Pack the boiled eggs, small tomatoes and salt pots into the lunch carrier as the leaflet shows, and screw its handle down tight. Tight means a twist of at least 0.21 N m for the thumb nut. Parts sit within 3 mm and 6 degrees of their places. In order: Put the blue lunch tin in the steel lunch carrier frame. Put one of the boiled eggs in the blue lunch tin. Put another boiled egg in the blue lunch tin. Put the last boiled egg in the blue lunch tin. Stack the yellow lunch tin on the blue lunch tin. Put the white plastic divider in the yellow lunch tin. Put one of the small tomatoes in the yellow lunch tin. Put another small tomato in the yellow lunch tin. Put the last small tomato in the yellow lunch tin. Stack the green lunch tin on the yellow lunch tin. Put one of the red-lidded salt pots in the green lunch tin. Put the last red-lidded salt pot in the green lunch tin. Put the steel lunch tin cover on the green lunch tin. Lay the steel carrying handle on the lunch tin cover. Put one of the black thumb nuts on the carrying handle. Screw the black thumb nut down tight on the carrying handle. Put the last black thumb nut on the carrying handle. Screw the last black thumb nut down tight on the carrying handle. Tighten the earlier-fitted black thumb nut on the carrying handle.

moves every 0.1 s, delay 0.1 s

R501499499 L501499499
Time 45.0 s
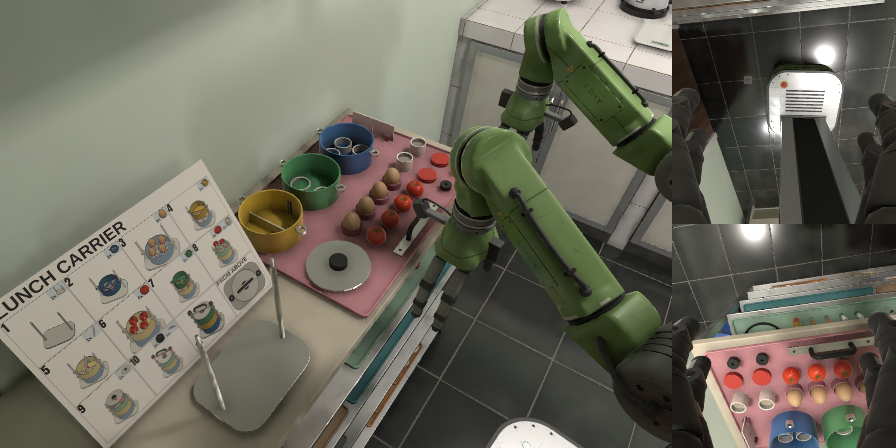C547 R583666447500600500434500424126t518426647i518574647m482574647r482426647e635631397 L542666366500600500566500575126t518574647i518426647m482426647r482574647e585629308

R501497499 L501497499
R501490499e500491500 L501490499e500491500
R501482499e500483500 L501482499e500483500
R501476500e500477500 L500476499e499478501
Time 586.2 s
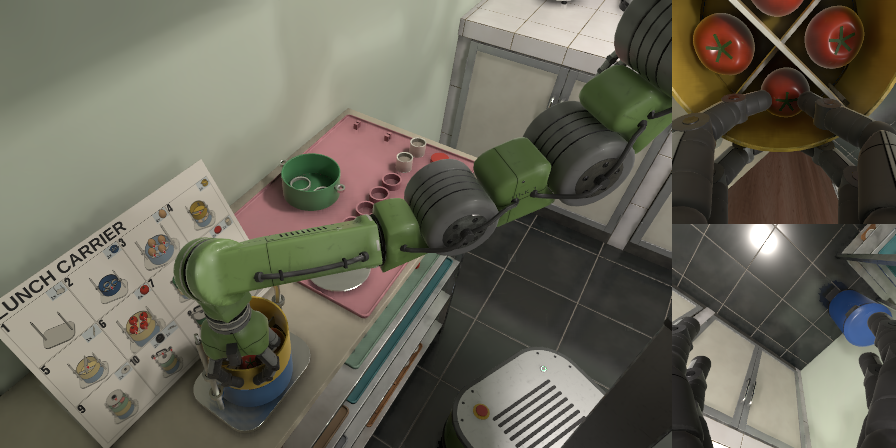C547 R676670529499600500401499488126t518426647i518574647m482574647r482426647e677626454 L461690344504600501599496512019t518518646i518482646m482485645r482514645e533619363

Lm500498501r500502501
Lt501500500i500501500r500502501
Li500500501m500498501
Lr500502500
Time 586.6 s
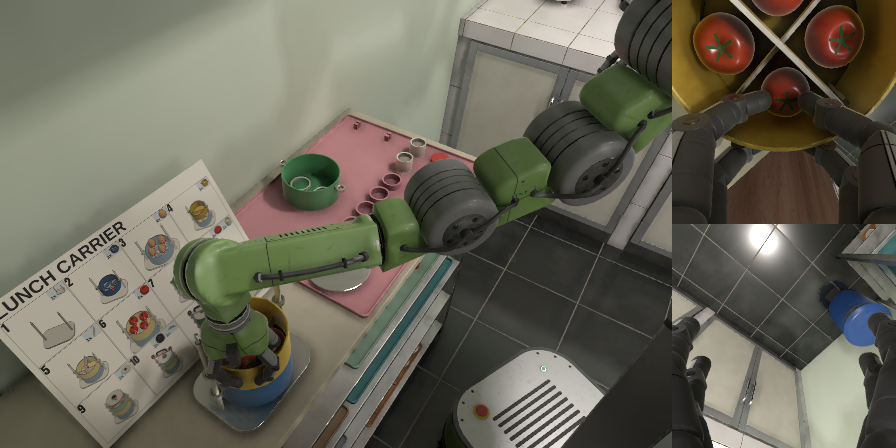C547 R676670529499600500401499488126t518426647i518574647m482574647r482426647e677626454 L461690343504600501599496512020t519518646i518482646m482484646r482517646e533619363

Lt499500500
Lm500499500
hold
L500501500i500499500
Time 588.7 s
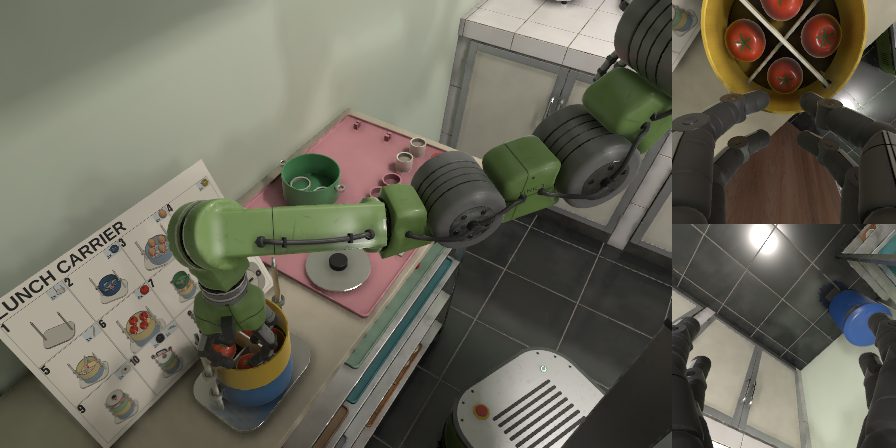C547 R676670529499600500401499488126t518426647i518574647m482574647r482426647e677626454 L460674344501600500599499512023t518519646i518481647m482481646r482519646e534617364

Le500498501
L502499500
hold
L502497500
L502485500
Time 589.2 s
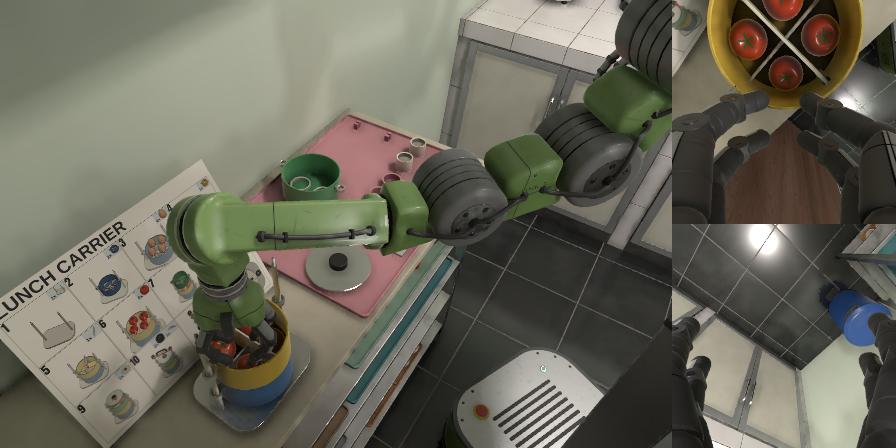C547 R676670529499600500401499488126t518426647i518574647m482574647r482426647e677625454 L460672344500600500599500512023t518519646i518481647m482481646r482519646e535616364

L502470501
L503459504
L505457509500501500500
L507461517500505500500
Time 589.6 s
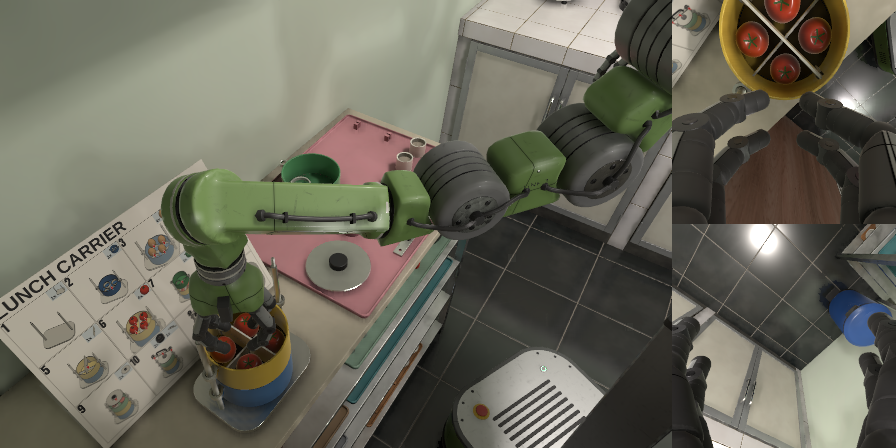C547 R676670529499600500401499488126t518426647i518574647m482574647r482426647e677625454 L461662344499600500599501512023t518519646i518481647m482481646r482519646e535612364

L511468526500509499500
L515476535500514499500
L517483542500517499500
L518490547500519499500
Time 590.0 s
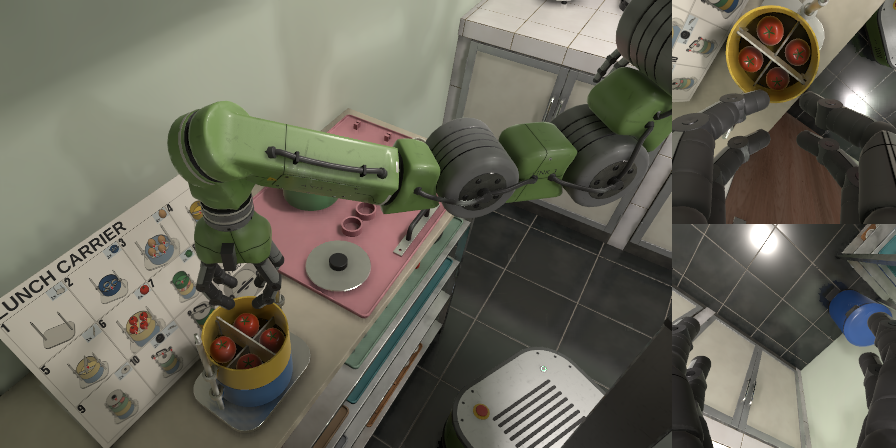C547 R676670529499600500401499488126t518426647i518574647m482574647r482426647e677625454 L464649354499600499600501500023t518519646i518481647m482481646r482519646e538607369

L518496549500519499500
Re500501500 L519506548500518499500e518501521
L519514546501517499500
L518523544501516499500
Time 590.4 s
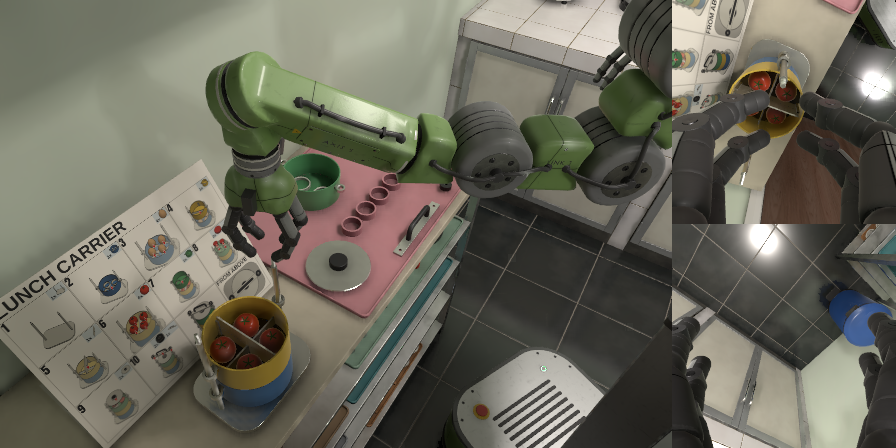C547 R676670529499600500401499488126t518426647i518574647m482574647r482426647e677625454 L471647374499600499597501474023t518519646i518481647m482481646r482519646e545607378

L516530543501515499500
L515534541500515499500
L515535539500514500500
L514532534501513500500
